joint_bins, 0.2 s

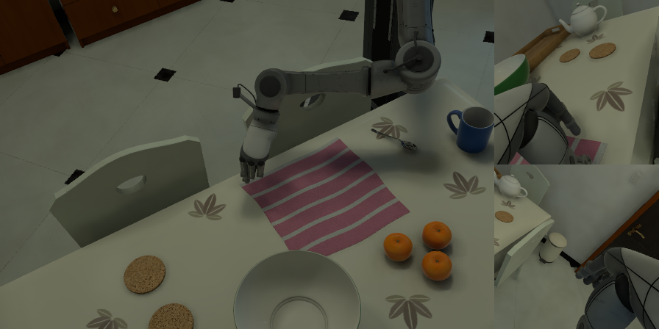R joints 111 31 -69 90 -103 93 -98, 553 104 401, 0 0 -100, 100 0 0, 104, tips 9 -10 133, 25 112 135, 7 113 135, -11 113 131. L joints 30 57 -37 98 27 -77 90, 690 458 56, 13 -12 -98, -68 -73 0, 17, tips 15 -27 134, 16 -75 136, 7 -47 80, -11 -44 72. Torso joints 666. Camera 956 1273 1057, -20 -63 -75, -89 45 -13

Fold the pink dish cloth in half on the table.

128 128 128 128 128 128 128 255 128 128 128 128 128 128 128 128 128 128 128 128 126 124 126 123 124 133 128 42 128 128 128 128 128 128 128 128 128 128 128 128 128
